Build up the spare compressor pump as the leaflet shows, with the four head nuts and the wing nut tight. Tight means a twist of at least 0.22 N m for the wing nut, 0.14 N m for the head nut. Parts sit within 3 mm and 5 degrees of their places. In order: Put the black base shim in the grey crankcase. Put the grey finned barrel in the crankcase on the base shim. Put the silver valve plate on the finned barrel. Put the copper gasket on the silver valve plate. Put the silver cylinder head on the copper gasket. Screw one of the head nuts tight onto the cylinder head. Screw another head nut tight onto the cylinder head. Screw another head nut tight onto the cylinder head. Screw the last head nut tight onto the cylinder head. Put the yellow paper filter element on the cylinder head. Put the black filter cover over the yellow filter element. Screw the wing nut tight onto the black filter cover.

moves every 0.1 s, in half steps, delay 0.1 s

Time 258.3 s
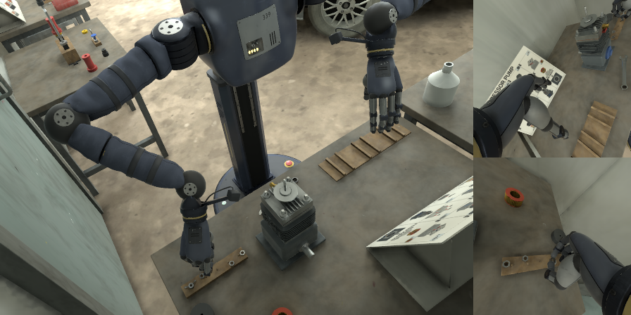C548 R450713351500600500496500400002t518534606i518558608m506545565r490543557l478541552e385624397 L562665420500600500506500600096t515514622i521391623m504391624r487391621l472393600e621619503

R505440504500504500500
R505436504500506500500
R506436505
R508436504500504500500
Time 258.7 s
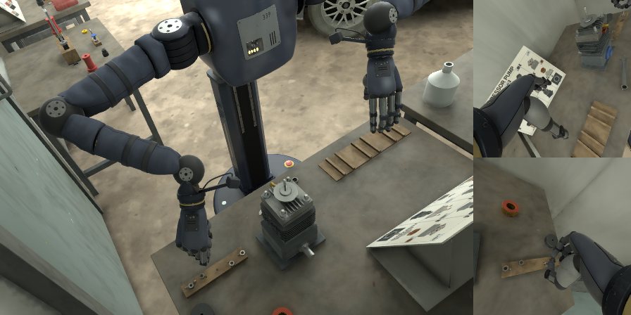C548 R451700352500600500493500400002t518534606i518558608m506545565r490543557l478541552e382621400 L562665421500600500506500600096t515514622i521391623m504391624r487391621l472393600e621619503

R511436505500506500500t499503499
R513438508i501495498
R518442512503504501500
R527448515503506501500
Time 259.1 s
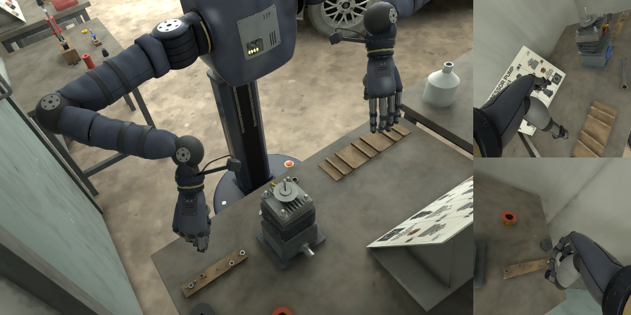C548 R454686353500600500489500401002t517533607i519557608m506545565r490543557l478541552e381619401 L562665421500600500506500600096t515514622i521391623m504391624r487391621l472393600e621619503

R537454518500506500500e525484473 Le502500499
R543458519500506500500
R545460522500506500500
R546464524
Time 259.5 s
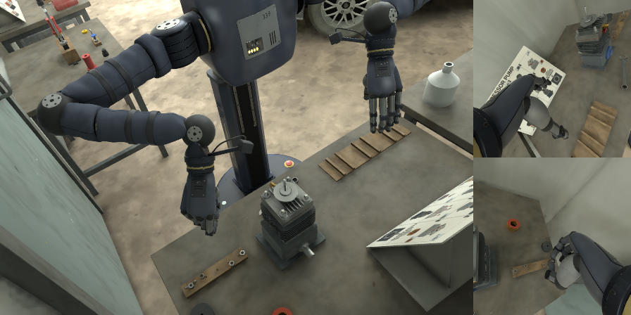C548 R462676357500600500485500401002t517533607i519557608m506545565r490543557l478541552e385616397 L562665420500600500506500600096t515514622i521391623m504391624r487391621l472393600e621619503

R549466525500504500500
R550468523500506500500
R550472523501506502500e556478461
R553480527501504502500
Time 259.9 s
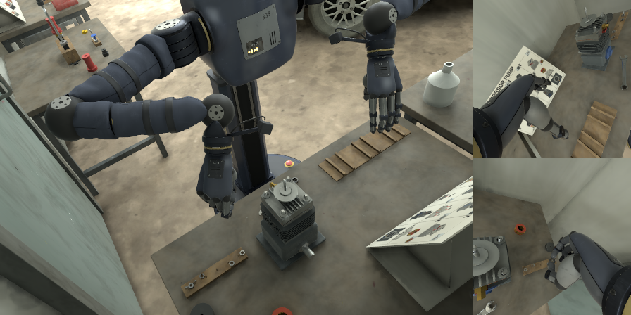C548 R472669363500600500481500402002t517533607i519557608m506545565r490543557l478541552e395614389 L562665421500600500506500600096t515514622i521391623m504391624r487391621l472393600e621619503

R557488529500504500500
R554500528500504500500
R550512526500504500500
R542518522e556498478
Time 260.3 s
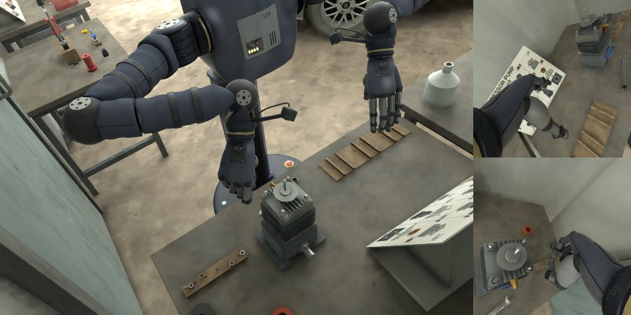C548 R484668369500600500478500402002t517533607i519557608m506545565r490543557l478541552e409611381 L562665421500600500506500600096t515514622i521391623m504391624r487391621l472393600e621619503

R533518519
R521516512
R510514508
R503508505
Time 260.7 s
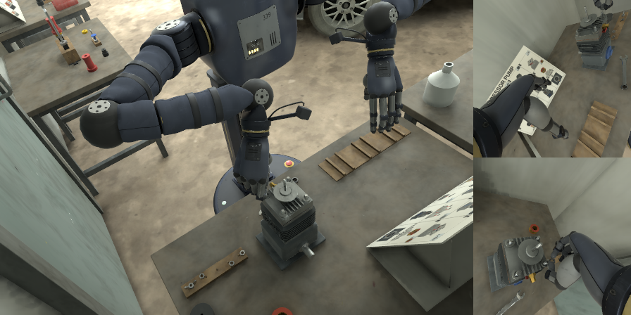C548 R490672372500600500477500403002t517533607i519557608m506545565r490543557l478541552e419611377 L562665421500600500506500600096t515514622i521391623m504391624r487391621l472393600e621620503

hold
hold
R500500500
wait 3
R499500498502502496500 L497500499498506501500
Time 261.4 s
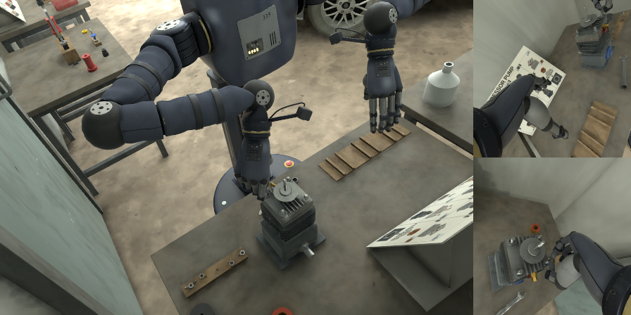C548 R491672373500600500477500403002t517533607i519557608m506545565r490543557l478541552e420612377 L562665420500600500506500600096t515514622i521391623m504391624r487391621l472393600e621620503

R499500498504502492500 L493500497495512503500
R497500499506500488500 L492500496493518505500
R500500500507500485500 L491502497493522505500
R499500498509500484500t500504497i500497498 L489502495492524506500
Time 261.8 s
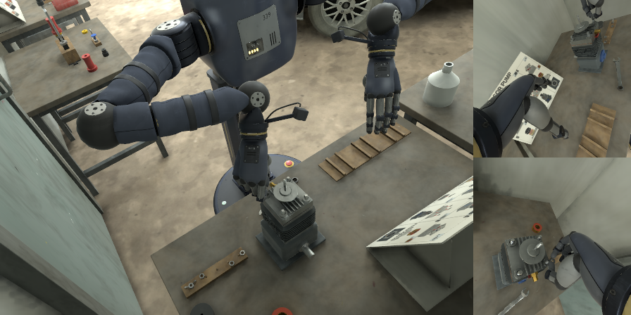C548 R491672372506600503477505403002t517533607i519557608m506545565r490543557l478541552e416612378 L561665420497600497516504599096t515514622i521391623m504391624r487391621l472393600e621620505

R499500498509500484500 L490502492492524506500
R497500499509500482500 L489502491492524506500
R497502499509500482500 L487504492492526506500
R499504498509500484500 L487504492492524506500
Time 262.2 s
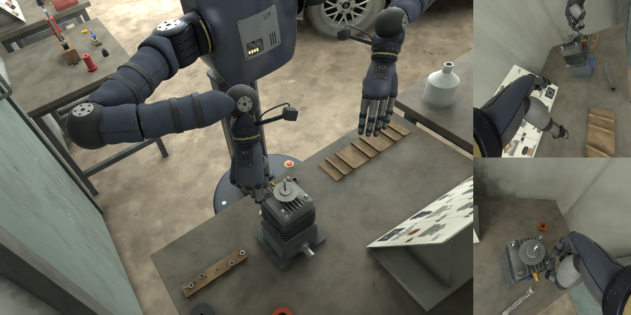C548 R491672372519598510478514404002t517534606i518558608m506545565r490543557l478541552e409614381 L558665418492599492534511593096t515514622i521391623m504391624r487391621l472393600e621622507

R500504500508500487500 L488502494492522506500
R500500500506500488500 L492502496493518505500
R500500500505500489500 L495502496495514503500e501498502
R499500498e487496506 L496500498497508502500
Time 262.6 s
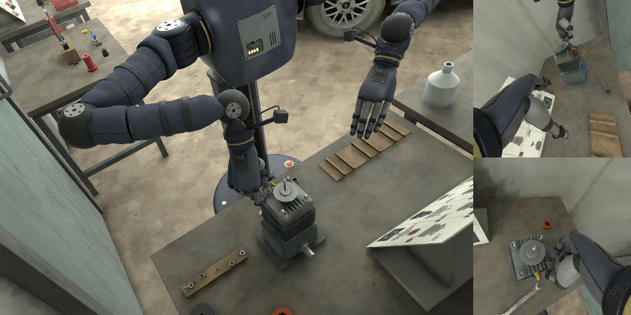C548 R491673372528595515480521404002t517534606i518558608m506545565r490543557l478541552e403616384 L556666416487598488548517586096t515514622i521391623m504391624r487391621l472393600e621624507

hold
hold
R501500502500500500500
hold
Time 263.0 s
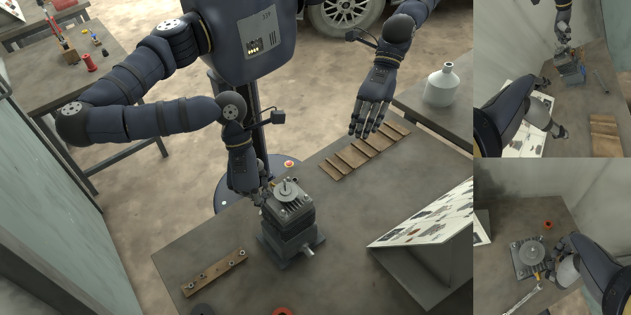C548 R491673372530594516480522405002t517534606i518558608m506545565r490543557l478541552e401615384 L555666416486598487550518585096t515514622i521391623m504391624r487391621l472393600e621623507

R500500500
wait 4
R500502500
hold
hold
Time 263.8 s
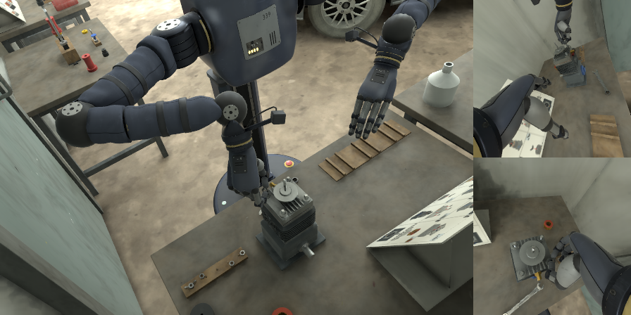C548 R491673372530594516480522405002t517534606i518558608m506545565r490543557l478541552e401615384 L555666416486598487550518585096t515514622i521391623m504391624r487391621l472393600e621623507

hold
R501500502
R501502502
R501504502
hold
R501502502
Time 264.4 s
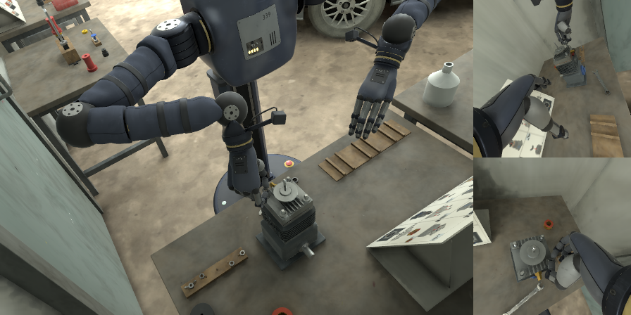C548 R491674372530594516480522405002t517534606i518558608m506545565r490543557l478541552e402616384 L555666416486598487550518585096t515514622i521391623m504391624r487391621l472393600e621623507

R501502502
R500504500
hold
R500502500t501503499i501495498
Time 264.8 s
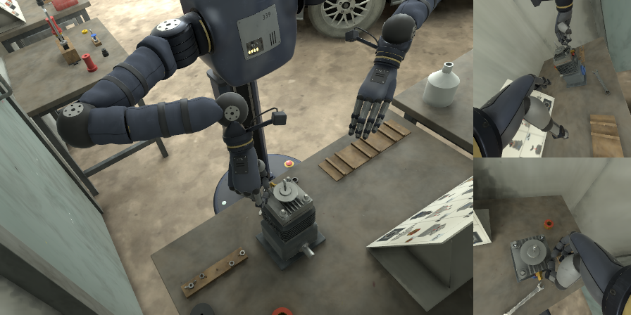C548 R492674372530594516480522405002t517534606i518558608m506545565r490543557l478541552e402616384 L555666416486598487550518585096t515514622i521391623m504391624r487391621l472393600e621623507

R500502500
R500504500
R501504502
hold
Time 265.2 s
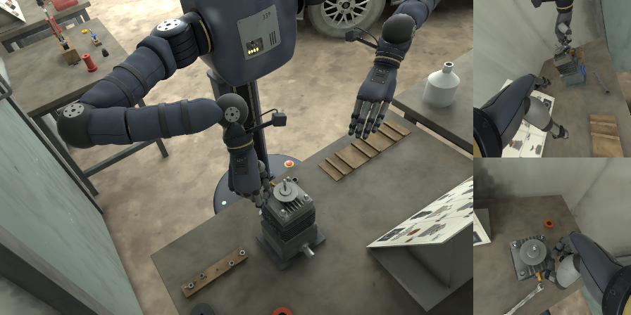C548 R492675372530594516480522405002t518533607i519557608m506545565r490543557l478541552e402616384 L555666416486598487550518585096t515514622i521391623m504391624r487391621l472393600e621623507

R501500502
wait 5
Ri500497498
Rt500501499i500499499
Rt500499500i500501500
Rt500498500i500502500
Rt500496500i500503500
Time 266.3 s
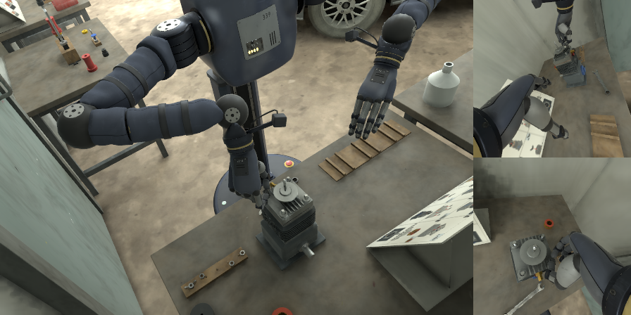C548 R492675372530594516480522405003t518533606i518558608m506545565r490543557l478541552e402616384 L555666416486598487550518585096t515514622i521391623m504391624r487391621l472393600e621623507

Ri499504500
Rt500499500i499504500m500499505r500498504l501498503
Rm500500506r500499504l500499503
Rt500501500i500501500m500500506r500500504
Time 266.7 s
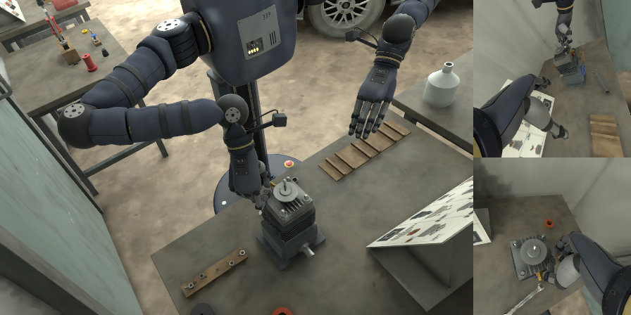C548 R492675372530594516480522405008t518530607i518563608m506544568r490541559l479540554e402616384 L555666416486598487550518585096t515514622i521391623m504391624r487391621l472393600e621623507

Rm500500505r500500503l500500502
hold
R501498502498500504500r500500502l500500502
R501498502494500509500r500500502l500500502
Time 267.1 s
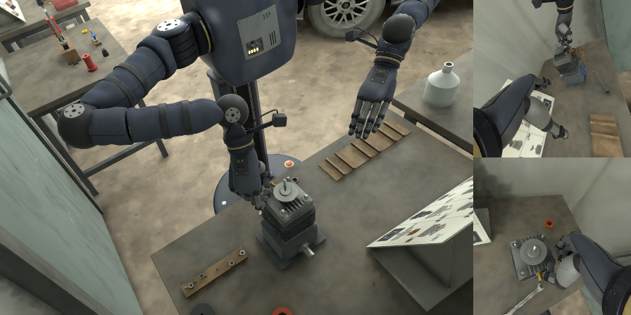C548 R492675372530594516480522405008t518531606i518563608m506544573r490541563l478540557e402616384 L555666416486598487550518585096t515514622i521391623m504391624r487391621l472393600e621623507

R501500502493500515500
R501500502491500518500
R500500500489500520500m500500501r500499501l501500501
R498500501489500520500
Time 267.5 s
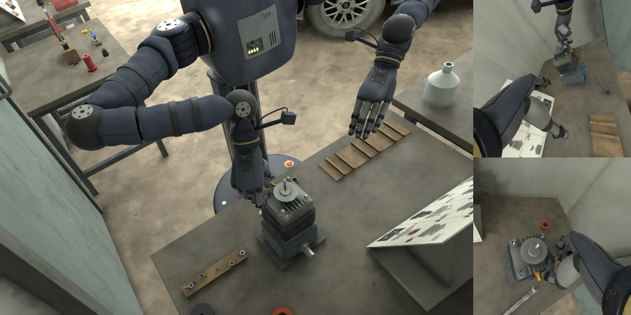C548 R492675373519598510478514403008t518531606i518563608m506544574r490541565l478540558e408615381 L555666416486598487550518585096t515514622i521391623m504391624r487391621l472393600e621623507

R498500504489500520500l500499501
R499500503491500518500l500499501
R501500502491500516500
R501500502492500513500
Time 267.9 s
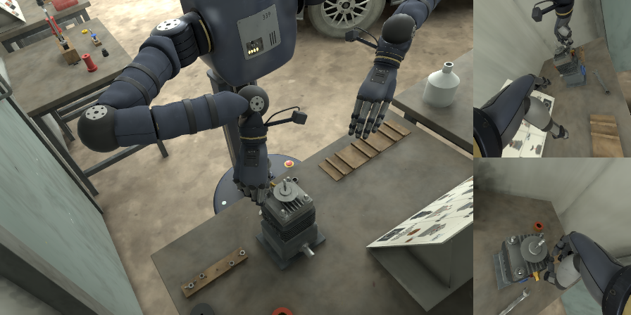C548 R491675373505600503477504403007t518531606i518563608m506544574r490540566l479539560e416614378 L555666416486598487550518585096t515514622i521391623m504391624r487391621l472393600e621623507

R498500501496500508500
hold
hold
hold
hold
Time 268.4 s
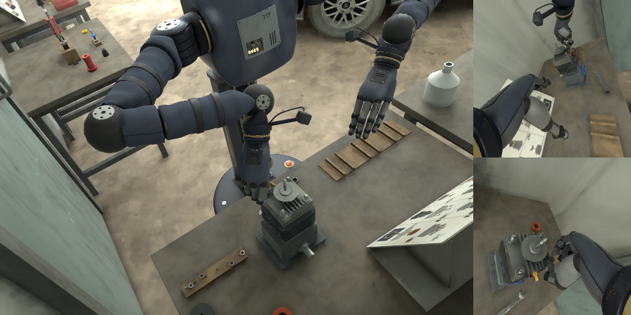C548 R490675373500600500477500403007t518531606i518563608m506544574r490540566l479539560e420614377 L555666416486598487550518585096t515514622i521391623m504391624r487391621l472393600e621623507

Rt500503500i500497500
Rt500505500i501495500
hold
Ri501495500
Rt500498499i500499499
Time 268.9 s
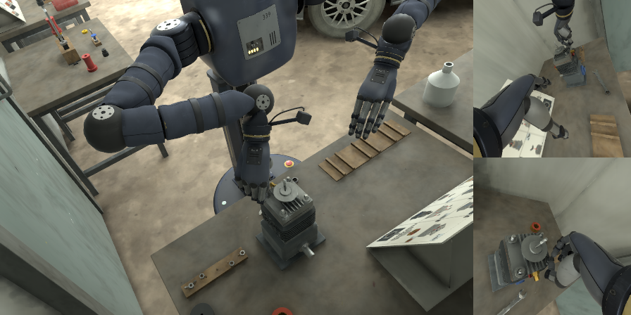C548 R490675373500600500477500403001t518535607i519559608m506544574r490540566l479539560e420614377 L555666416486598487550518585096t515514622i521391623m504391624r487391621l472393600e621623507

Rt500500498i500497498m500500498r500500499l500500498
Rt500501498m500500497r500500497l501500497
Rt500503499i500496498m500500497
Rm500500497r500500497l501501497
Rm500500497r500500497
Rm500500497l500500498
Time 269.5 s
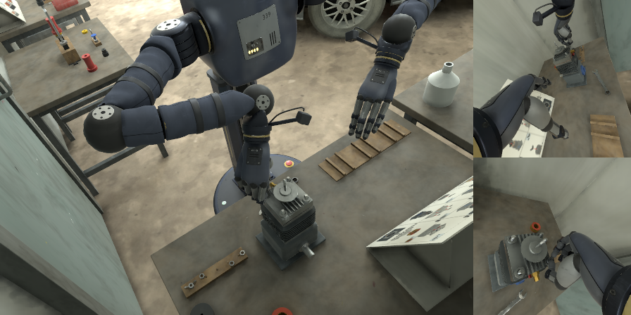C548 R490675373500600500477500403001t518535605i518559608m507544571r490540563l479539556e419614377 L555666416486598487550518585096t515514622i521391623m504391624r487391621l472393600e621623507

Rm500500497r500501497l500500498
Rm500500497
Rm500500497r500501498l500501498
hold
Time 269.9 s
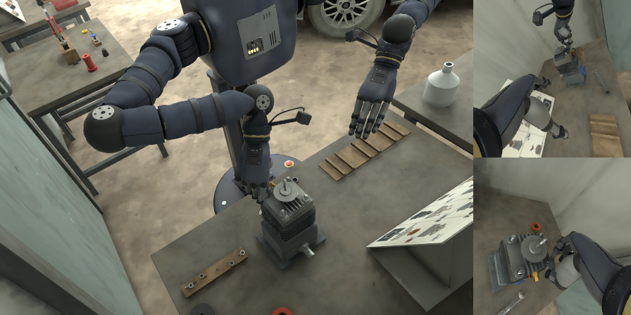C548 R490675373500600500477500403001t518535605i518559608m507544567r490541559l479540554e419614377 L555666416486598487550518585096t515514622i521391623m504391624r487391621l472393600e621623507

hold
Rm500501499r500501499l500501499
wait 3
Ri500498499m500500501r500500501l500500501
Rt500498500i500504500m500500502r500499502l500499502
Ri501505500m500500503r500499503
Rt496498500i504503500m500500503l501500502
